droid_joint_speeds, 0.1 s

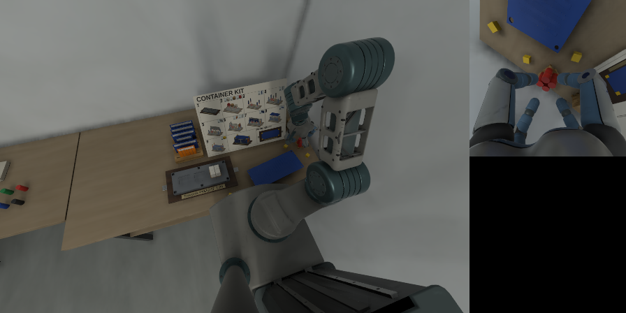R joints 81 -80 26 131 25 21 -3, 371 -307 80, -2 -40 -92, 99 -12 4, 56, tips 0 -37 157, 37 0 157, 0 38 157, -37 0 157. Torso joints 583. Base. Head -17 62. Camera 2 144 786, 45 -14 -88, -29 -96 0

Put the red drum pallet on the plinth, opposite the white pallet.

[-0.03, 0.06, 0.09, -0.06, 0.02, 0.01, 0.04, 0.65, 0.000, 0.000, 0.000, 0.000, 0.000, 0.000, 0.000, 0.000, 0.000, 0.000, 0.000, 0.000, 0.000, 0.000, 0.000, 0.00, 0.00, 0.00]
